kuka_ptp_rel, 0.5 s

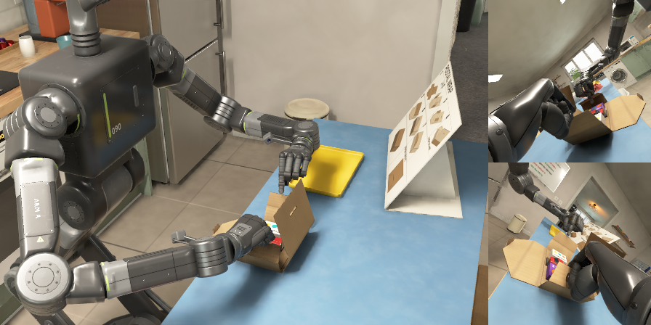R joints 40 45 -58 99 116 -38 -68, 419 -43 45, 10 54 -83, 14 82 55, 0, tips 21 44 80, 17 51 125, 6 44 75, -10 40 66, -22 38 60. L joints 21 38 -23 90 129 -66 -84, 422 124 94, 8 -78 -62, -7 62 -78, 0, tips 21 -44 80, 17 -47 124, 6 -44 74, -10 -40 66, -22 -38 59. Torso joints 322. Base. Camera 834 -1014 869, -36 79 -50, 92 39 -3

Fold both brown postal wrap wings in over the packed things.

R: PTP_REL {A1 0.20, A2 -0.04, A3 -0.23, A4 0.01, A5 -0.47, A6 0.12, A7 0.42}
R: GRIP(0.1)
R: SET_thumb({thumb_x -0.1, thumb_y -0.2, thumb_z 1.2})
R: SET_index({index_x -0.7, index_y -1.3, index_z -0.5})
